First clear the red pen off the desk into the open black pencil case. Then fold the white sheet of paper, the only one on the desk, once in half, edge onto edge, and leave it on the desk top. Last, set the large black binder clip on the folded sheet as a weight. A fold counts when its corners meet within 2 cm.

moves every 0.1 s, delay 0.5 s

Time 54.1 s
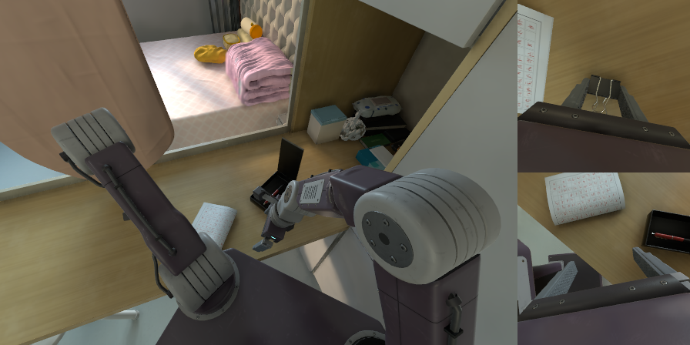C552 R500662323470594515531495595110e537548275 L405683343500600500402500520056e430561318

L558502492500500499500
L554506492
L537514494
L517522497
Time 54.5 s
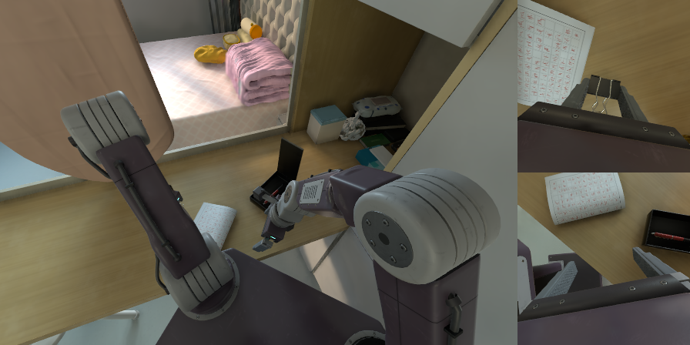C552 R500662323470594515531494595110e536548275 L424677341499600500402499520056e442552317

L505522499
L501517500
L501508499
L501502499
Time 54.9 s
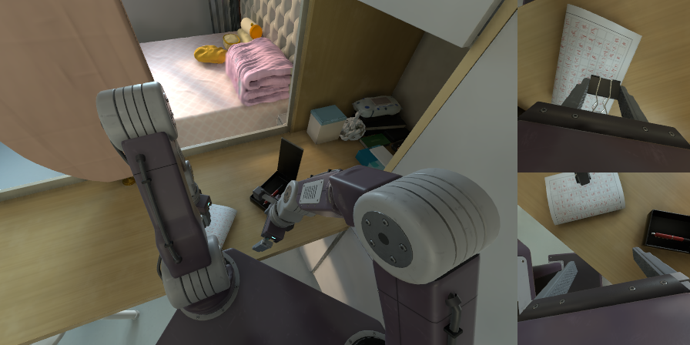C552 R500662323470594515531494595110e536548275 L447679338499600500402499520056e454550319

hold
hold
hold
L501499499500500500515
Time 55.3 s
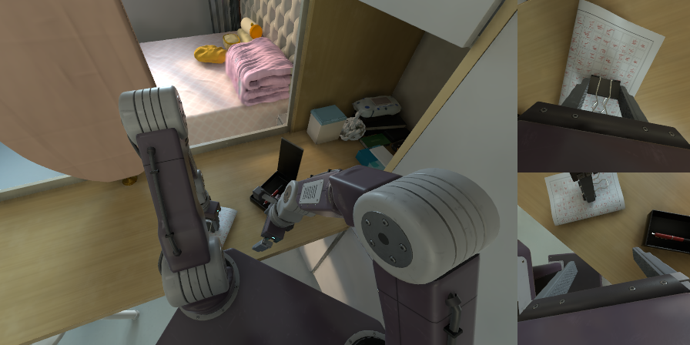C552 R500662323470594515531494595110e537548275 L451688337500600500402500520056e454557327

L501499499
hold
hold
hold
hold
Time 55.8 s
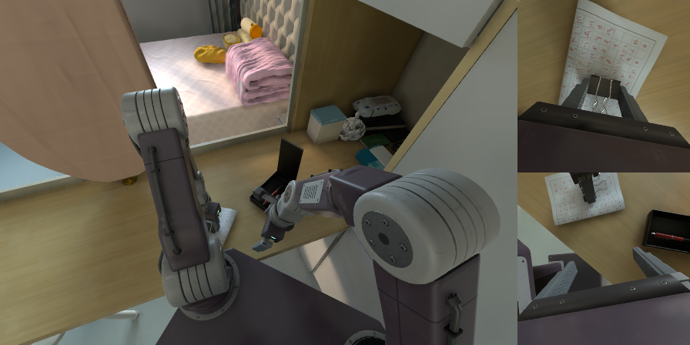C552 R500662323470594515531494595110e536548275 L451688337500600500402500520056e454557328

L500487499
L500473500
L497460500
L491455501
L476460504
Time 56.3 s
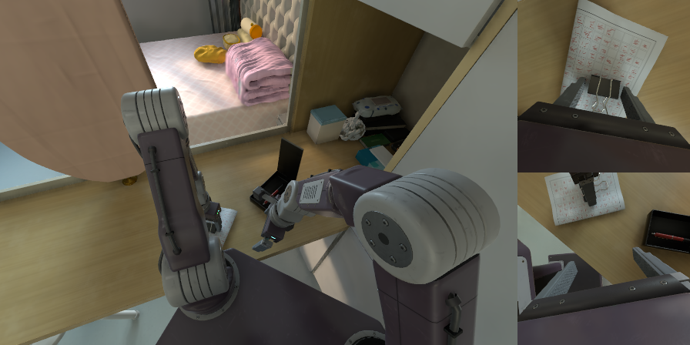C552 R499662323470594515531495595110e536548275 L451688337500600500402500520071e454557328

L461469507
L453476508
L454479509
L463483507
